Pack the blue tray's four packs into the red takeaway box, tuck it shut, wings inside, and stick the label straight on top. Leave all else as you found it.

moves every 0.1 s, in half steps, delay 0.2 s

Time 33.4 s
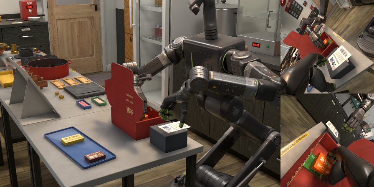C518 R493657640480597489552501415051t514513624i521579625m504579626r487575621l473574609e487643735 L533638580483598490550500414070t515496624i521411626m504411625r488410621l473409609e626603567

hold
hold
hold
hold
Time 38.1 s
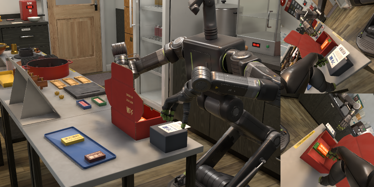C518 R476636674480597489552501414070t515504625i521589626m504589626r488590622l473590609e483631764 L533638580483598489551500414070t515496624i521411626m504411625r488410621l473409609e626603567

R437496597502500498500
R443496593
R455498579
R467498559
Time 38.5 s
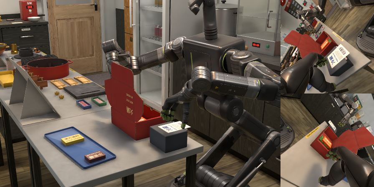C518 R463636693481598489552500414070t515504625i521589626m504589626r488590622l473590609e487627779 L533638580483598489551500414070t515496624i521411626m504411625r488410621l473409609e626603567

R482498532
hold
hold
hold
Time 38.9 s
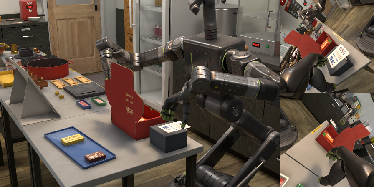C518 R457636704481598489552500414070t515504625i521589626m504589626r488590622l473590609e489626783 L533638580483598489551499414070t515496624i521411626m504411625r488410621l473409609e626603567

hold
L502498502 B501500500
B508500500
B521500500
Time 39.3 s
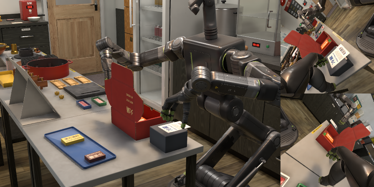C518 R457636703481598490552501414070t515504625i521589626m504589626r488590622l473590609e489626783 L533638580483598489550499414070t515496624i521411626m504411625r488410621l473409609e626603567

B535499500
B546499500
B554499500
B559499500
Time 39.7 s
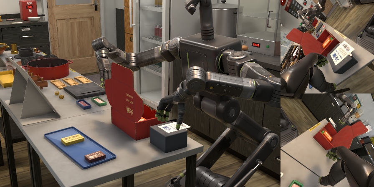C518 R447636697481598490552501414070t515504625i521589626m504589626r488590622l473590609e478626777 L522638574483598489551499414070t515496624i521411626m504411625r488410621l473409609e615603561

B559499500
B555499500
B547499499
B536499499
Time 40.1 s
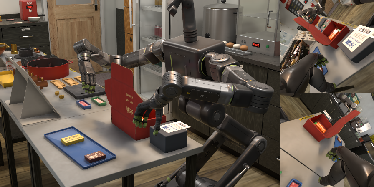C518 R425636685481598490552501414070t515504625i521589626m504589626r488590622l473590609e457626765 L501638561483598489551499414070t515496624i521411626m504411625r488410621l473409609e594603549

B524500500
hold
hold
hold
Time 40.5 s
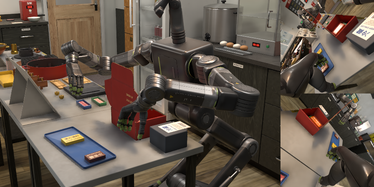C518 R416636680481598490552501414070t515504625i521589626m504589626r488590622l473590609e448625760 L491638556483598489550499414070t515496624i521411626m504411625r488410621l473409609e585603543

hold
hold
hold
hold
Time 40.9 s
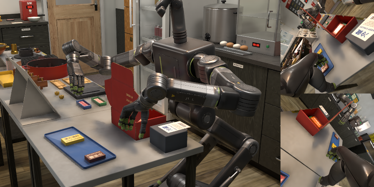C518 R417636680481598490552501414070t515504625i521589626m504589626r488590622l473590609e448626760 L492638556483598489550499414070t515496624i521411626m504411625r488410621l473409609e585603543

hold
hold
hold
R500498496 L496498500m500501500r500501500l500501500
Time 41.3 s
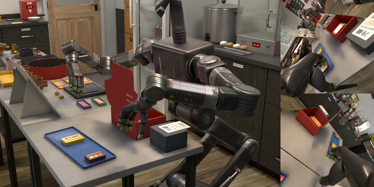C518 R417636680481598490552501414070t515504625i521589626m504589626r488590622l473590609e448626760 L492638556483598489550499414070t515496624i521411626m504411625r488410621l473409609e585603543

R500500470500498500500 L474498500500498500500t500495500i500504500m500505500r500505500l500505501
R497502440 L448500499500494500500l500504500
R491502414500496500500 L422502495500492502500i500504500m500505500r500505500l499501499
R488500402500496502500 L408502495498492502500t500496500i500504500m500504500r500504500l499498499
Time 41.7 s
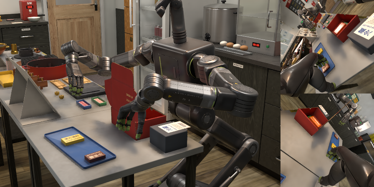C518 R416637674481598490552501415070t515504625i521589626m504589626r488590622l473590609e446627754 L487638556483598489552499415063t515492625i521414626m504415625r488414621l473416611e580604543

R490500396498496502500 L404506506498492502500t500496500i500504500l499497498
R494502396498496502500 L406514517498490502500t500496500i500502500m500501500l499499498
R500504396498494502500 L417526533498490502500t500499500i500501500m500501500l499494498e426510509
R506506394 L429534543498492502500t500497500i500502500m500502500l499500498e438510511
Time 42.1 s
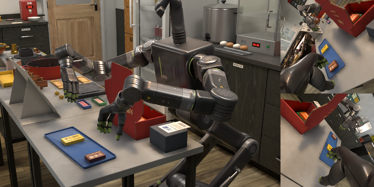C518 R414637653482598489555501416070t515504625i521589626m504589626r488590622l473590609e439628735 L467640557483598488557499418055t515488624i521418626m504419625r488418621l473417611e562607543

R516510394498496502500 L449532541t499500500i500501500m500501500l500500499
R524514394 L467524533498496502500
R532516399 L484510518t500501500
R536516403498498500500 L496502508
